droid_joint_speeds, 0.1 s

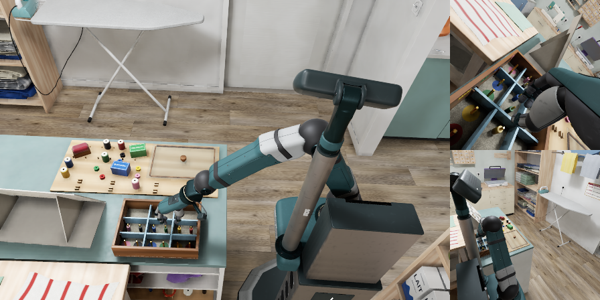R joints -93 23 109 9 -1, 13 575 91, 1 3 -100, -7 100 3, 23, tips 15 28 124, 21 66 125, 4 66 125. Torso joints 588. Base. Camera -604 412 1133, 68 -1 -73, 5 -100 6

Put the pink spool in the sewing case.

[0.00, -0.15, -0.06, 0.18, 0.06, 0.62, 0.000, -0.023, 0.000, 0.000, 0.023, 0.000, 0.000, 0.023, 0.000, 0.000, 0.000, 0.000, 0.00]
